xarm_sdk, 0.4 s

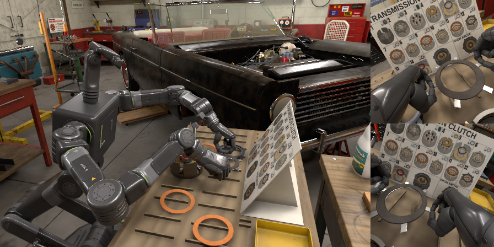R 609 -163 63, 14 30 -95, 98 -19 8, 0, tips 17 40 106, 19 50 107, 7 44 69, -10 41 61, -21 40 55. L 634 -9 62, 1 -31 -95, -98 18 -7, 0, tips 17 -40 106, 19 -50 107, 7 -44 68, -10 -41 60, -21 -41 55. Base. Camera 589 -1014 642, -11 91 -40, 99 11 -3
right.set_servo_cartesian([608.9, -163.4, 63.2, 175.2, -18.4, 80.5])
right.set_gripper_position(0)
right.move_thumb(17.0, 39.8, 106.2)
right.move_index(19.4, 49.8, 107.2)
right.move_middle(6.7, 44.2, 68.6)
right.move_ring(-10.0, 40.7, 60.8)
right.move_little(-21.3, 40.3, 55.3)
left.set_servo_cartesian([633.9, -9.1, 62.1, -175.7, -17.4, -101.4])
left.set_gripper_position(0)
left.move_thumb(16.7, -40.1, 106.2)
left.move_index(19.3, -50.4, 107.5)
left.move_middle(6.8, -43.7, 68.3)
left.move_ring(-9.7, -41.1, 60.2)
left.move_little(-21.1, -40.5, 55.0)
base.move(0.0, 0.0, 0.0)

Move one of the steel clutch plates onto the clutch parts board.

right.set_servo_cartesian([609.0, -162.1, 34.5, 175.1, -18.4, 80.5])
right.move_thumb(17.5, 41.6, 105.4)
right.move_index(20.0, 49.0, 106.4)
right.move_middle(6.7, 44.2, 68.5)
right.move_ring(-10.1, 40.8, 61.3)
right.move_little(-21.2, 40.3, 55.3)
left.set_servo_cartesian([633.5, -10.5, 34.0, -175.6, -17.6, -101.5])
left.move_thumb(17.7, -41.7, 104.7)
left.move_index(20.4, -48.4, 106.0)
left.move_middle(6.8, -43.7, 69.0)
left.move_ring(-10.5, -40.5, 60.8)
left.move_little(-21.0, -40.5, 55.0)
